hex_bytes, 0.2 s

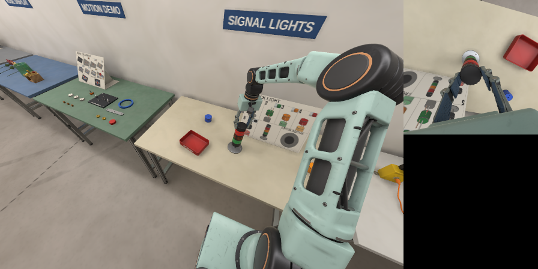R 228 539 539, 0 100 0, -100 0 -5, 55. Base. Camera 763, 0 76 65, 100 0 0

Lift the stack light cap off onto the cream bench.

8017FA7FF8057FE290AA8800800800
